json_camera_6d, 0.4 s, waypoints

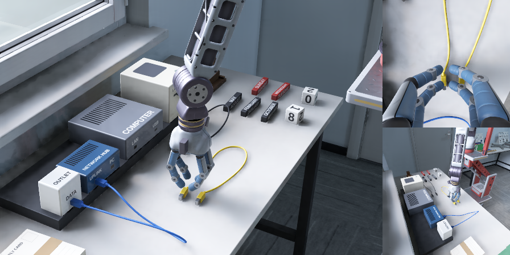R -3 125 1525, -2 86 51, 92 22 -32, 10, tips 18 -13 146, 18 13 147, -18 13 147, -18 -12 147. Base. Camera 1661, 2 -86 -51
{"arm": {"position": [-0.003, 0.125, 1.525], "rotation": [0.387, -0.464, 0.797, 0.922, 0.218, -0.321], "gripper": 0.010, "thumb": [0.018, -0.013, 0.146], "index": [0.018, 0.013, 0.147], "middle": [-0.018, 0.013, 0.147], "ring": [-0.018, -0.012, 0.147]}, "base": [0.000, 0.000, 0.000]}

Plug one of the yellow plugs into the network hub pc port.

{"arm": {"position": [-0.003, 0.125, 1.525], "rotation": [0.387, -0.464, 0.797, 0.922, 0.218, -0.321], "gripper": 0.000, "thumb": [0.018, -0.006, 0.146], "index": [0.018, 0.006, 0.147], "middle": [-0.018, 0.005, 0.147], "ring": [-0.018, -0.005, 0.147]}, "base": [0.000, 0.000, 0.000]}
